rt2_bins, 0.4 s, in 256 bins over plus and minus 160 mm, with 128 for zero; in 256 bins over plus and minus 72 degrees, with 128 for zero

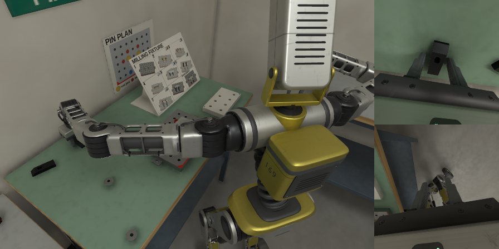R 311 -312 158, 0 0 -100, -60 -80 0, 36. L 447 647 18, 21 15 -97, -59 81 0, 48. Base. Camera -337 424 740, 70 -24 -67, -31 -95 2

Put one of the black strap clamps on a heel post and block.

0 128 128 128 128 128 128 171 128 128 128 128 128 128 254 128 128 128
